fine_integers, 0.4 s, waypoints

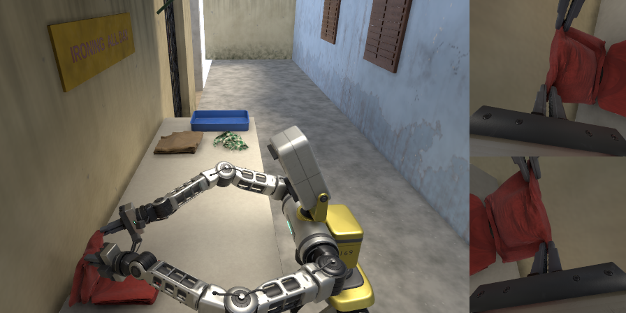R 758 -24 200, 94 22 -24, 25 -1 97, 4. L 764 112 202, 87 -43 -24, -26 1 -97, 7. Base. Camera 382 878 923, -7 -89 -45, -100 9 -1
75799,-2382,20026,13088,15469,12751,442,76390,11234,20219,-11934,17130,-14329,682,0,0,0

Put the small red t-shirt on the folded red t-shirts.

63242,-1939,11704,14441,16544,11929,601,63749,11724,11587,-13427,18148,-13600,594,2,1,0
